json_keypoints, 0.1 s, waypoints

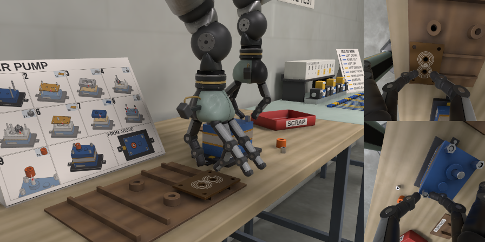R 415 -47 114, 0 0 -100, 87 49 0, 17, tips 0 -17 143, 23 104 128, 0 18 145, -23 103 128. L 343 229 66, 0 0 -100, 100 -1 0, 23, tips 0 21 145, 23 -103 129, 0 -20 146, -23 -103 129. Base. Camera -32 738 287, 65 -73 -21, -75 -66 -1
{"right": {"points": [415.0, -46.5, 233.7, 398.9, -55.6, 113.7, 431.3, -37.4, 113.8], "thumb": [0.0, -17.1, 143.5], "index": [23.0, 104.0, 127.8], "middle": [0.0, 17.7, 145.1], "ring": [-23.0, 103.5, 128.2]}, "left": {"points": [342.8, 228.9, 186.0, 364.9, 229.3, 66.1, 321.4, 229.7, 66.0], "thumb": [0.0, 21.2, 144.6], "index": [23.0, -102.6, 129.0], "middle": [0.0, -20.0, 146.4], "ring": [-23.0, -103.1, 128.7]}, "base": [0.0, 0.0, 0.000]}

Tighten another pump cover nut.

{"right": {"points": [415.3, -46.0, 233.8, 396.8, -56.4, 113.8, 433.9, -35.4, 113.9], "thumb": [0.0, -20.7, 144.5], "index": [23.0, 103.2, 128.2], "middle": [0.0, 19.0, 146.2], "ring": [-23.0, 102.1, 129.6]}, "left": {"points": [343.0, 229.0, 186.2, 364.9, 229.4, 66.3, 321.7, 229.8, 66.1], "thumb": [0.0, 21.0, 144.5], "index": [23.0, -102.9, 128.6], "middle": [0.0, -20.1, 146.3], "ring": [-23.0, -103.6, 128.3]}, "base": [0.2, 0.5, 0.000]}
